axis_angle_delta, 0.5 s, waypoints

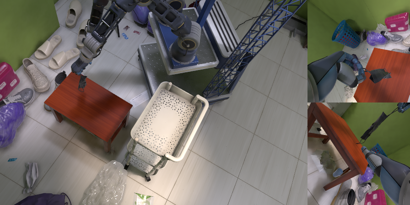R 729 -70 382, 15 23 -96, 52 81 27, 25, tips 46 87 62, 22 120 81, 4 129 86, -15 122 82. L 792 144 627, -8 -4 -100, -93 -36 9, 0, tips 15 -30 91, 17 -41 91, 6 -38 54, -8 -35 48. Camera 794 877 1842, -25 -35 -90, -95 28 16

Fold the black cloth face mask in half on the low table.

right position: 0.0 0.0 0.1; gripper: 2.5; thumb: 0.0 0.0 0.0; index: 0.0 0.0 0.0; middle: 0.0 0.0 0.0; ring: 0.0 0.0 0.0
left position: 4.0 -8.6 -0.8; rotation: 0.03 0.37 0.93 2.6; gripper: 0.0; thumb: 0.0 -0.4 -0.2; index: -0.1 0.3 -0.2; middle: 0.0 0.0 0.0; ring: 0.0 0.1 0.1
